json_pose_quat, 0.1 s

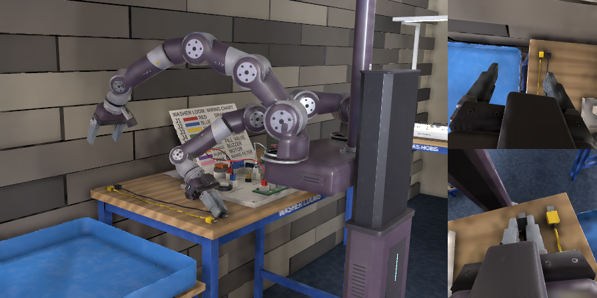R 264 229 5, -79 4 -61, 6 100 -1, 17. L 651 367 200, 53 -3 -84, -9 -100 -2, 81. Base. Camera -642 1269 479, 64 -74 -20, -76 -65 1
{"right": {"position": [0.264, 0.229, 0.005], "rotation": [0.440, -0.029, -0.898, -0.011], "gripper": 0.017}, "left": {"position": [0.651, 0.367, 0.200], "rotation": [0.004, 0.959, -0.046, 0.279], "gripper": 0.081}, "base": [0.000, 0.000, 0.000]}

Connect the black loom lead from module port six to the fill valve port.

{"right": {"position": [0.268, 0.228, 0.034], "rotation": [0.435, -0.033, -0.900, -0.014], "gripper": 0.000}, "left": {"position": [0.656, 0.363, 0.191], "rotation": [0.003, 0.959, -0.046, 0.280], "gripper": 0.051}}
